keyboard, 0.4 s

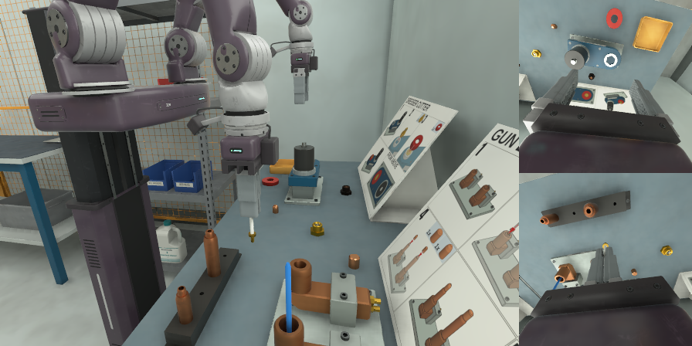R -24 200 423, -1 100 1, 25 -1 97, 5. L 124 68 889, 1 100 0, 25 0 97, 94. Base. Camera 350, -1 32 95, 100 5 0

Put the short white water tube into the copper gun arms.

R> d54 r19 s50 q1 x5
